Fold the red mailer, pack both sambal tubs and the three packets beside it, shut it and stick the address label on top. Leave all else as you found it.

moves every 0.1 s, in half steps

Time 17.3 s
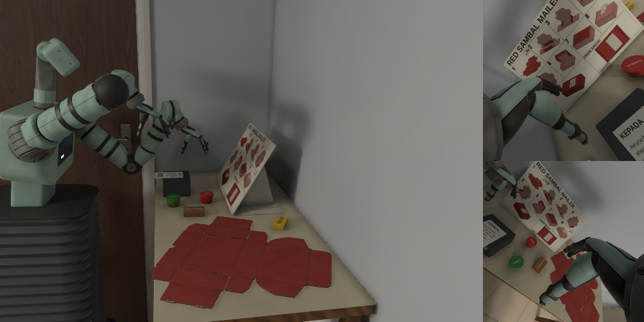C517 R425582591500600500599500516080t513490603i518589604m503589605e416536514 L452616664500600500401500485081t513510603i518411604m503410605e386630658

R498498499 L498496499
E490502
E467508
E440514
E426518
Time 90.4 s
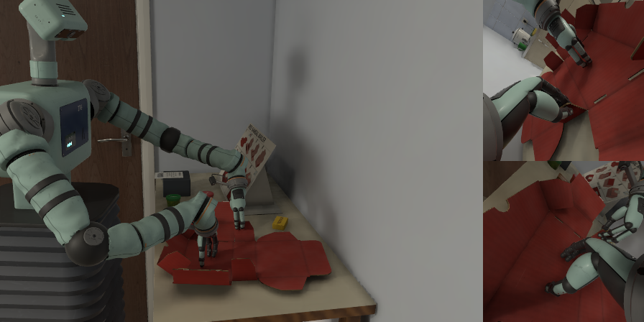C517 R481651505497600491526510596056t513505604i518573606m503574605e425605437 L502641540511599501482501598000t512467604i518458605m504454605e438589604

L464496500500500466500t505471483
R498508496i500503499 L460498500498500464500t506471483i498521488
L456502498498500464500
Rm499502501 L456508498500500466500
L458514498500500468500
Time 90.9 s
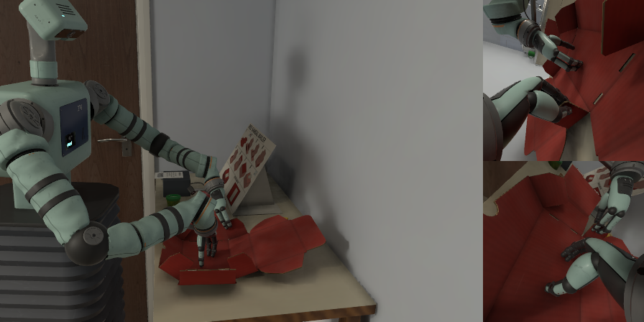C517 R480651505497599490526510596056t513505604i518575605m504574605e425605437 L493641540541591501483507598000t512465603i517457605m504455604e425597616

L462524500500502470500
L466532502500502472500
Ri500499500m498502501 L474538502500500478500
L480542502502500482500
Ri500498500 L488544504502500488500
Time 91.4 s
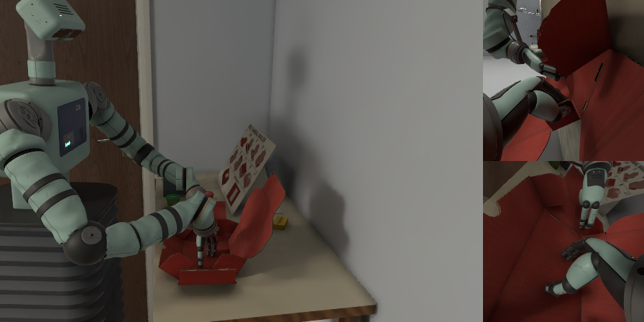C517 R480651505497599490526510596057t513505604i518575605m503575605e425605437 L485646539563577500486512598000t511464602i517456605m504455604e410608618

Ri500499501m499500502 L496542504
L504532504502498500500
hold
Ri500499500m500499501 L508512502
hold
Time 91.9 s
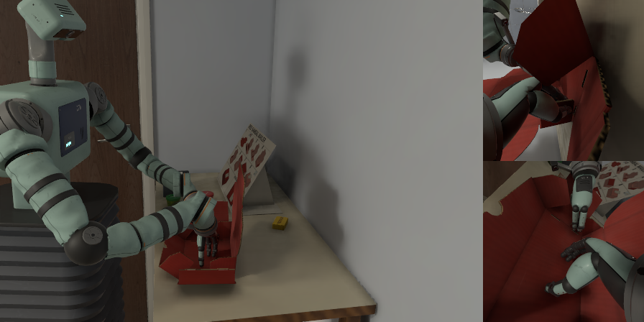C517 R480651505498600490526510596057t513505604i518574605m502575605e425605437 L484650539565576500486512598000t511464602i517456605m505454604e407611617

Rm501498501
R500502494t500503500i500498500m501497501 L506508502502500504500
R502466492t500506500i500495500m501491500 L508506502500500512500
R502428486498500498500m501489500 L510504504500500522500
R490420474502492480500t500505500i500495500m500495499 L506504502500500526500
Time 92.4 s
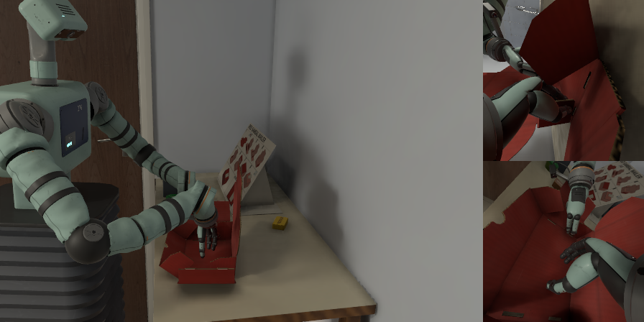C517 R481641503501599490526510596045t513510604i518569605m503567606e427602434 L485650539557582499485511598000t511464602i517456605m505454604e411608618

R474434460506484462500t500505500i500495500m500496500 L502504502500498526500
R464444450510480454500t500503500i500498500m500498500 L500502502498500528500
R462452442510480450500t501514498i500491499m500494499e412514430 L502504502498500528500
R464464442508480448500t500501500i500498500m500499500e400516440 L502504502500500526500
R464476448508482448500t500511499i500492499m500496499 L502504502500500528500
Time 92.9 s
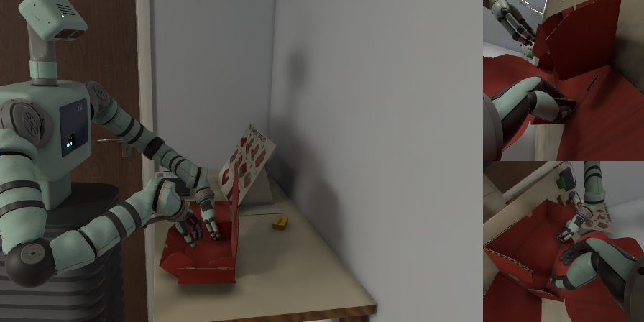C517 R474628489545589503509493599031t513518604i518562605m503563605e408604415 L485650539537593498483509598000t511464602i517456605m505455604e419601618

R468494460506490450500t499495501i500503500m500502500 L502502502498500526500
R472508472504498454500 L502502502500500522500
R480508484502500468500 L500502502500500516500
R488504492500500482500 L500504502500500510500
hold
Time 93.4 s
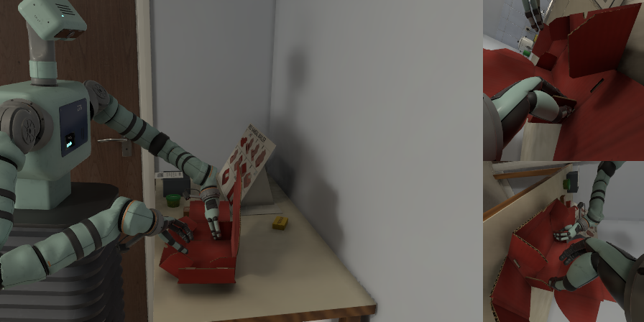C517 R469629484569572507503488599037t512515605i518565605m503564605e386607411 L485650539524597496482508598000t512464603i517456605m505455604e424597617

Lt505473484
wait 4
R500500502
hold
hold
hold
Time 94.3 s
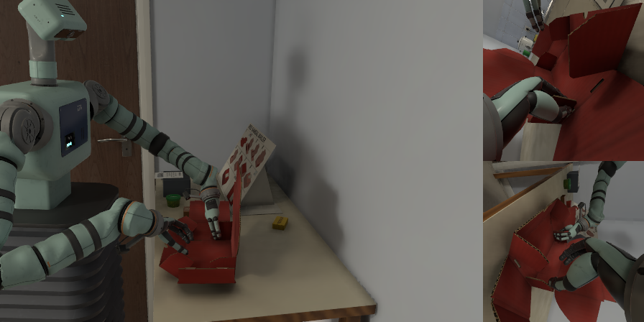C517 R470629484569572507503488599037t512514605i518565605m503564605e386608411 L485650539524597496482508598000t512464603i517456605m505455604e425597617

R496524502500502492500
R492548502500504486500t500504500i500498500m500498500e456528526
R492552502500502490500t500505500i500496500m500496500e462522522
R494546502500500496500t500506500
R498528502t500505500i500496501m500496501
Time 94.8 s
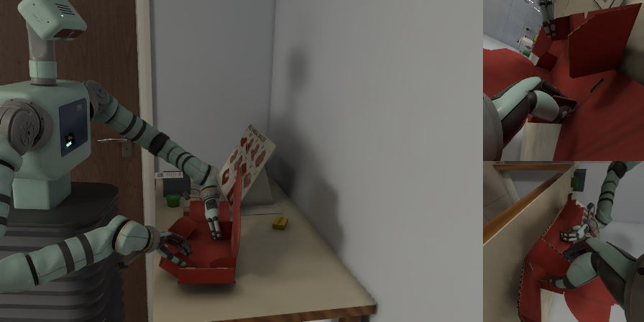C517 R469640484574567506504487599030t512519605i518562605m503561605e379612415 L485650539524597496482508598000t511464603i517456605m505455604e425597617

Rt500505500i500496501m500496501
Rt500504500i500496500m500495500
R498496500t500504500i500493500m500494500
Rt500504500i500493500m500494500
Rt500504500i500494500m500495500
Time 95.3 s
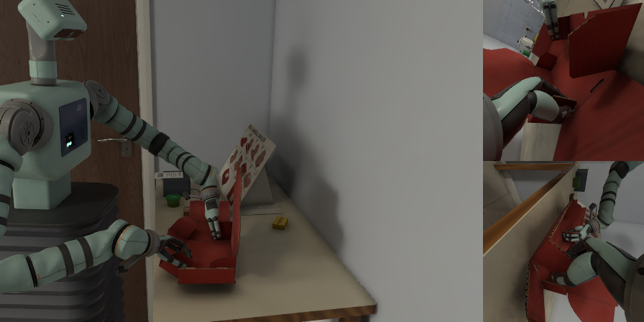C517 R469641484574567506504487599017t513525605i517554606m503554606e379612415 L485650539524597496482508598000t511464603i517456605m505455604e425597617

Rt500505500i500493500m500494500
Rt500505500i500493500m500494500
Rt500505500i500493500m500494500
Rt500505500i500493500m500494500
Rt500505499i500495499m500494499
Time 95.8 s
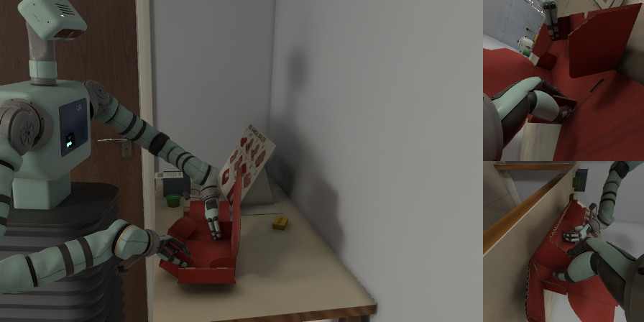C517 R469641484574567506504487599002t513531605i518545606m503546606e379612415 L485650539524597496482508598000t511464603i517456605m505455604e425597617

R502498502500500504500t500506498i500494498m500497499
R514500502498500524500t502519492i499488494m500494496
R526502502498500546500t504531483i498483490m501491494
R532506502498500560500t506534480i498481489m501490494
R534512502496500566500t506534481m501489495e616464502
